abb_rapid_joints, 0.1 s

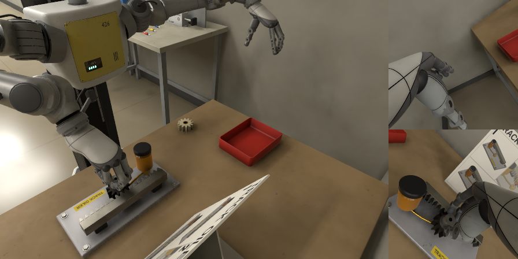R joints 108 88 -115 112 -102 41 -132, 576 -331 81, -1 0 -100, 100 9 -1, 22, tips 15 31 134, 26 74 136, 6 64 133, -11 46 60. L joints 58 84 -37 123 74 -80 54, 607 363 212, 0 0 -100, -100 0 0, 104, tips 9 10 133, 25 -112 135, 7 -113 135, -11 -113 131. Torso joints 621. Base. Camera 967 -546 542, -47 64 -61, 80 60 1
T_ROB_R: MoveAbsJ [107.6,88.0,-114.7,112.2,-101.7,40.6,-132.2], vmax, fine, tool0;
T_ROB_R: g_MoveTo 21.9;
T_ROB_R: Set_thumb [15.4,31.0,133.5];
T_ROB_R: Set_index [26.4,73.8,135.9];
T_ROB_R: Set_middle [5.6,64.4,132.7];
T_ROB_R: Set_ring [-10.8,46.2,60.3];
T_ROB_L: MoveAbsJ [58.1,84.4,-36.7,123.3,73.7,-80.2,54.0], vmax, fine, tool0;
T_ROB_L: g_MoveTo 103.7;
T_ROB_L: Set_thumb [8.8,9.9,133.1];
T_ROB_L: Set_index [24.9,-112.5,134.8];
T_ROB_L: Set_middle [6.5,-112.5,135.3];
T_ROB_L: Set_ring [-11.4,-113.2,131.3];
Set_torso [621.0];
Set_base [0.0,0.0,0.0];

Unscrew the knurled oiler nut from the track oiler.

T_ROB_R: MoveAbsJ [109.3,81.4,-112.5,115.4,-112.3,60.2,-95.1], vmax, fine, tool0;
T_ROB_R: g_MoveTo 34.7;
T_ROB_R: Set_thumb [14.4,25.0,133.5];
T_ROB_R: Set_index [25.4,75.8,134.9];
T_ROB_R: Set_middle [7.6,77.4,134.7];
T_ROB_R: Set_ring [-10.8,45.2,66.3];
T_ROB_L: MoveAbsJ [58.2,84.4,-36.7,123.2,73.7,-80.2,54.0], vmax, fine, tool0;
